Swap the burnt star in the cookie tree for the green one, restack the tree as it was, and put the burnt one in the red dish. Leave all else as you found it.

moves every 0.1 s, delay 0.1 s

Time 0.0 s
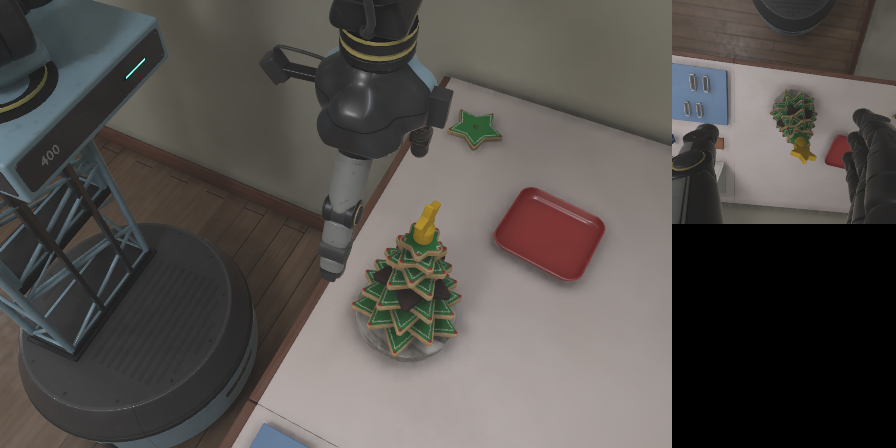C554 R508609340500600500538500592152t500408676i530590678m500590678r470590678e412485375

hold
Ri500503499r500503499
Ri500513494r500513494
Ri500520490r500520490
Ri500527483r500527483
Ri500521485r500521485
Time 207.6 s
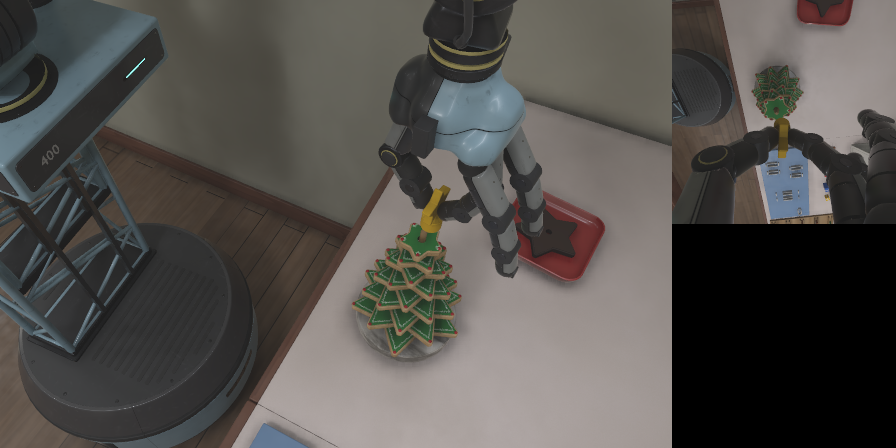C554 R527613341503600497582496443005t500483675i530595676m500511677r470594677e430490383

R499509503
R500506500
hold
hold
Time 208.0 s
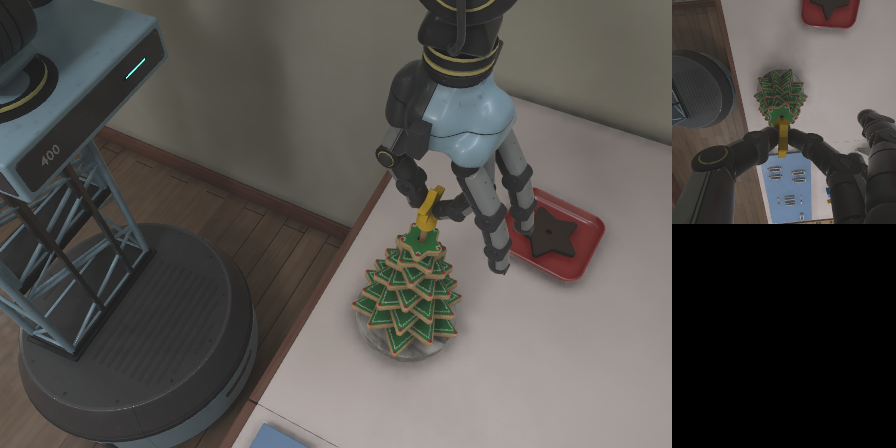C554 R527617343503600497582496443005t500483675i530595676m500511677r470594677e431491383

hold
hold
R499501500
R499502500
R500503500
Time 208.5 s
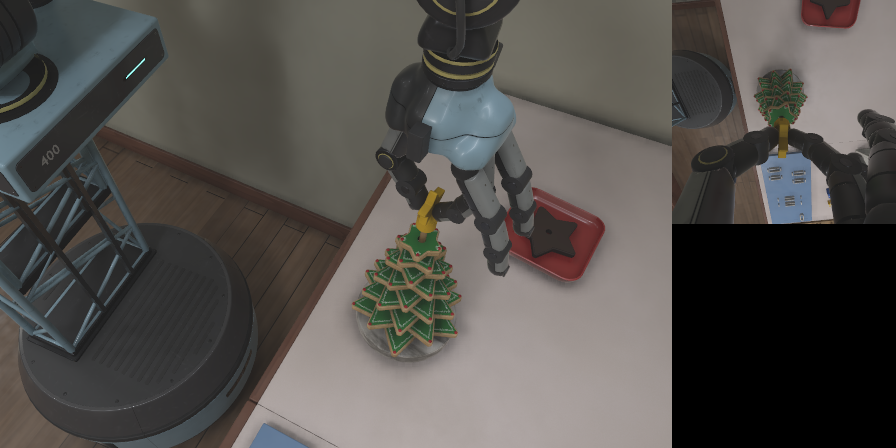C554 R527617343503600497582496443005t500483675i530595676m500511677r470594677e432491383

R500504499
R500505499
R499505500
R500504500
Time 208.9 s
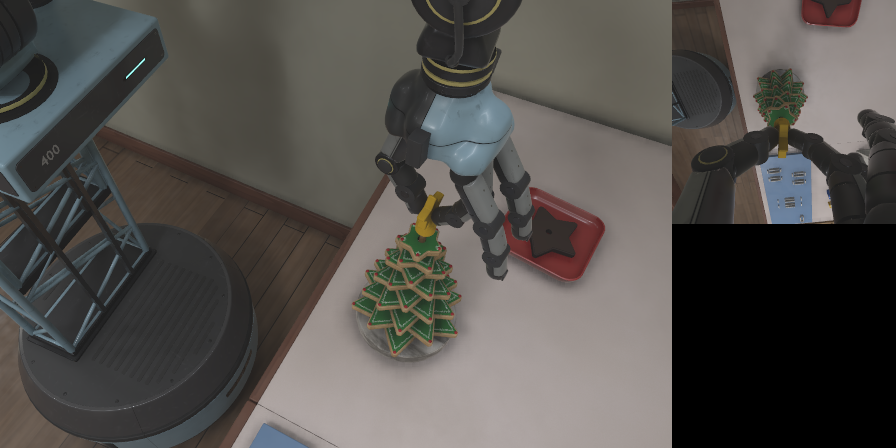C554 R527619343503600497582496443005t500483675i530595676m500511677r470594677e432491382

R500504500
R500504500
R499504500
R500502500
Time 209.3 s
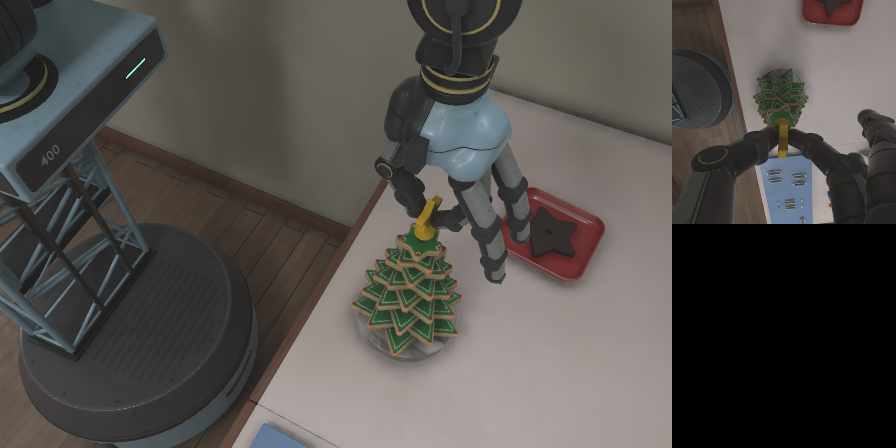C554 R527621343503600497582496443005t500483675i530595676m500511677r470594677e433492382

R500502500
R500502500
R500503500
hold
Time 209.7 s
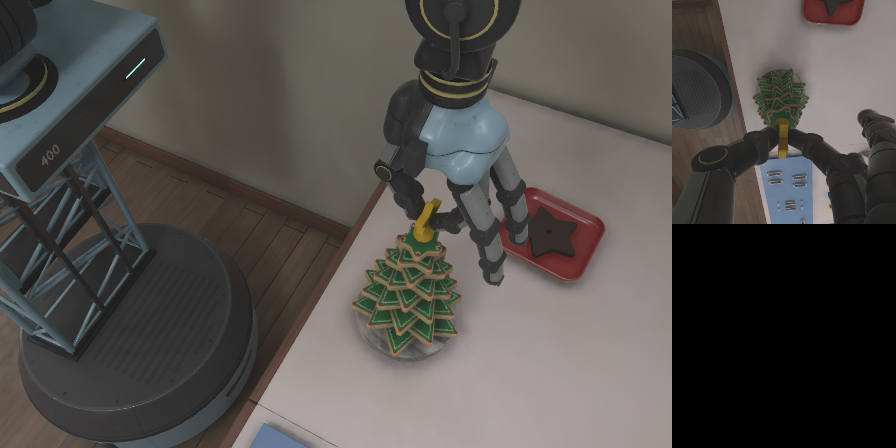C554 R527622343503600497582496443005t500483675i530595676m500511677r470594677e433492382

R500502500
R500501500
hold
hold
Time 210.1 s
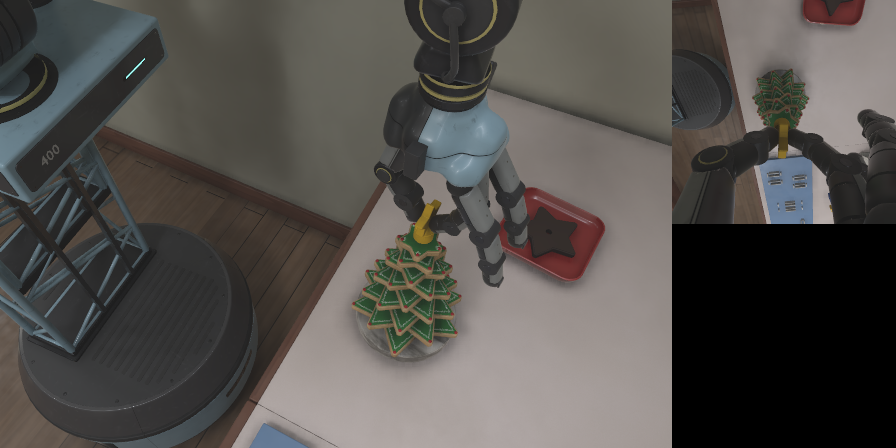C554 R527623343503600497582496443005t500483675i530595676m500511677r470594677e434492382

R500501500
hold
R500502500
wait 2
R500501500t500506498m500491497
R500500500t500502499m500497499
Rt500499500m500501500
hold
Rt500499500
Rt500499500m500501500
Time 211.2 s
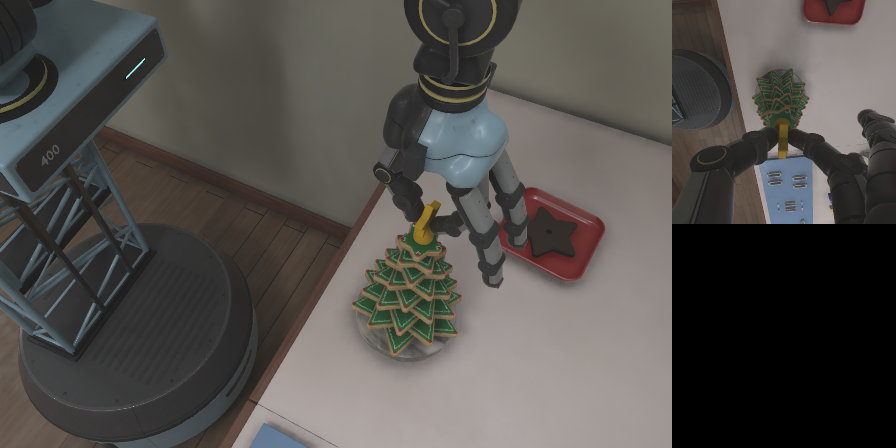C554 R527623343503600497582496443008t500481675i530595676m500513678r470594677e434492382

Rt500497500m500503500
Rt500492500i500510495m500510500r500510495
Rt500489500i500517491m500512500r500519490
Rt500488500i500521487m500513500r500519489
Rt500488500i500517487m500511500r500515490
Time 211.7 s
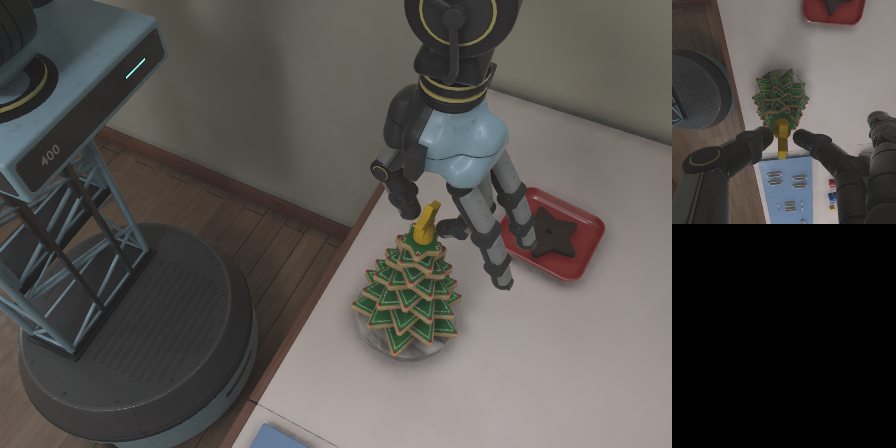C554 R527623343503600497582496443026t500473675i530608670m500523678r470608670e434492382

Rt500493500i500512490r500510492
Ri500508493r500509493
R500498500m500503500
R500496500t500495500m500506500
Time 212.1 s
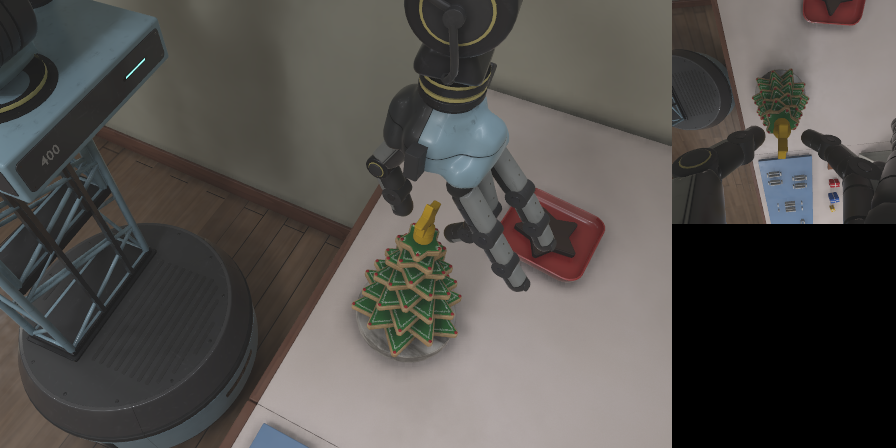C554 R527623343503600497582496443043t500465675i530623658m500532678r470620662e434492382

R500492500t500496500m500504500r500505496
R500488500t500494500i500501499m500506500
R500483499t500497500m500503500
R499480500t500495500m500505500
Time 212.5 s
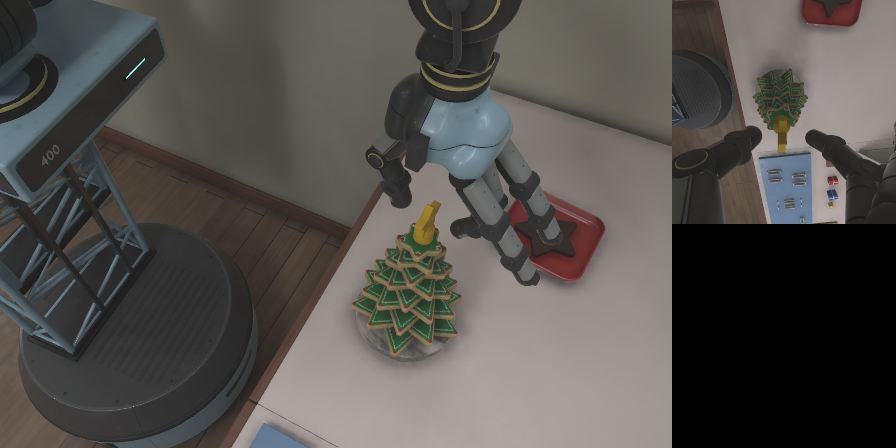C554 R527619343503600497582496443054t500460675i530624657m500538678r470624658e433491382

R499476500m500503500
R500473501t500494500m500506500
R498472501t500497500m500503500
R494473502501500501500t500495500m500505500
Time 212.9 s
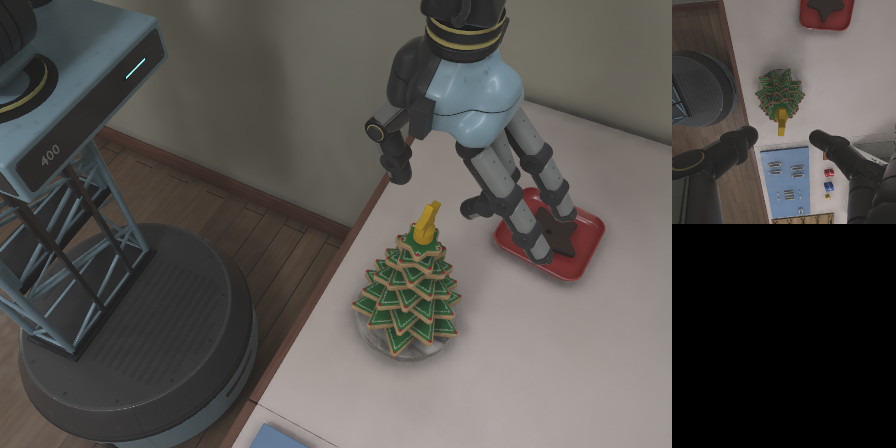C554 R527608343503600497582496443064t500456675i530624657m500543678r470625657e429489384

R489475504m500502500
R484478506501500502500t500494500m500505500
R481483507501500502500t500492500m500508500
R480487507t500490500m500510500
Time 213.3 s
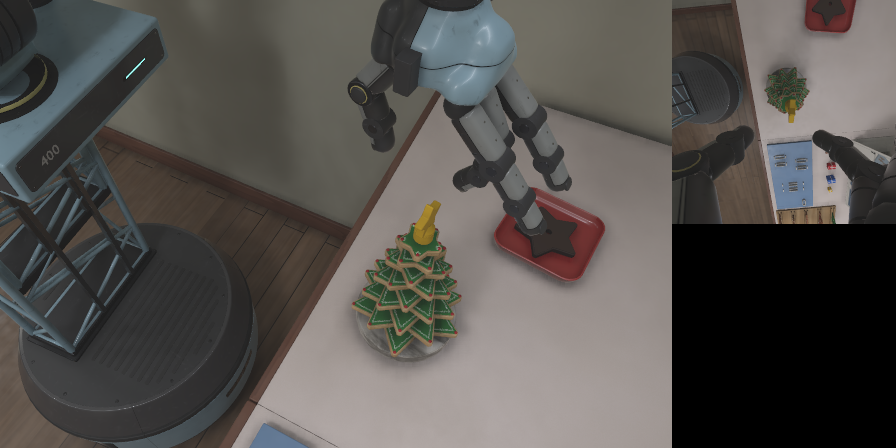C554 R521598345501600498582498443073t500451675i530624657m500547678r470625657e422486386

R482490507501500501500t500489500m500511500
R485492506t500488500m500511500
R489495505501500501500t500488500m500512500
R492497503t500487500m500512500
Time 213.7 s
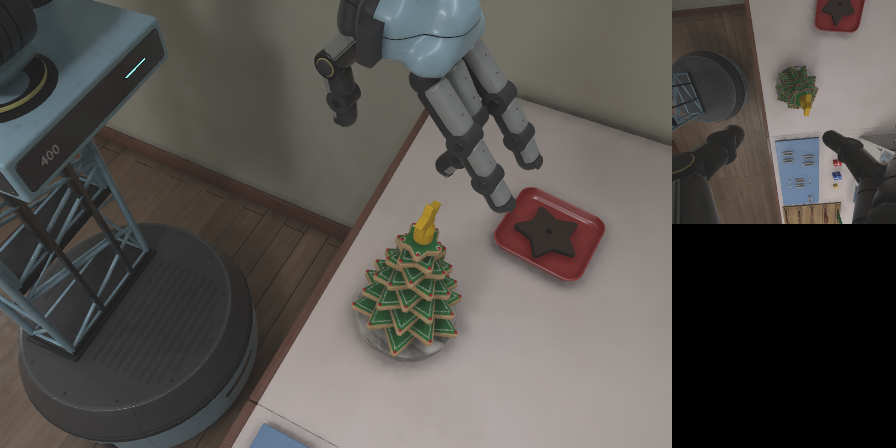C554 R514595348501600499582499443099t500438676i530624657m500560678r470625657e415483389

R495498502t500488500m500511500
Rt500489500m500511500
Rt500489500m500511500
Rt500487500m500511500
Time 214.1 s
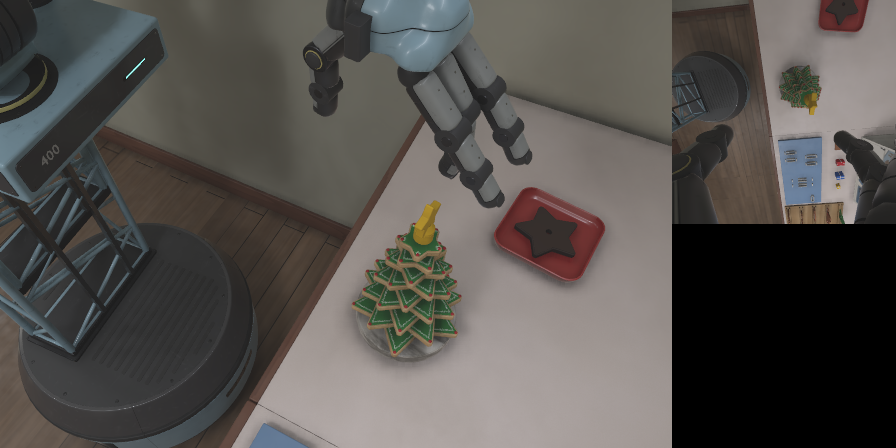C554 R512594349500600499582499443127t500425676i530624657m500575678r470625657e413483390

Rt500487500m500511500
Rt500492501m500510500
hold
Rt500498501
